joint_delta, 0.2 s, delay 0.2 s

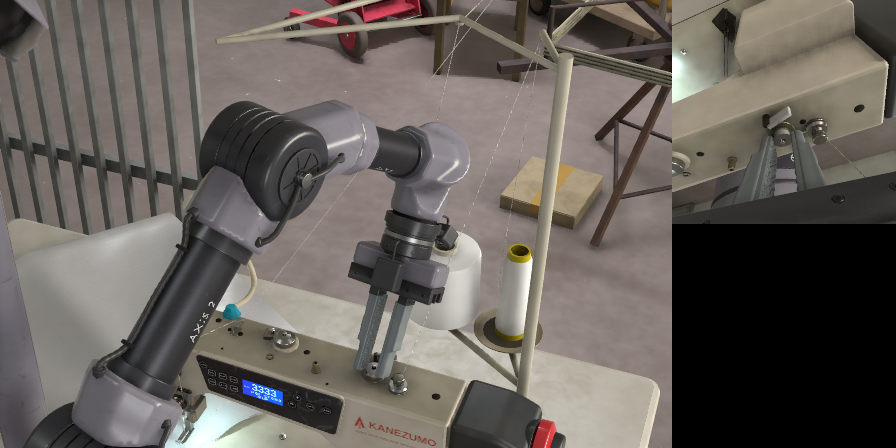R joints -27 40 82 -40 108 137, 399 161 245, -42 -32 -85, 60 -80 0, 19. Torso joints 126. Camera -38 -756 1182, 32 75 -58, 92 -39 0

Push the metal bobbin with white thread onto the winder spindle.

R500501504503494503511
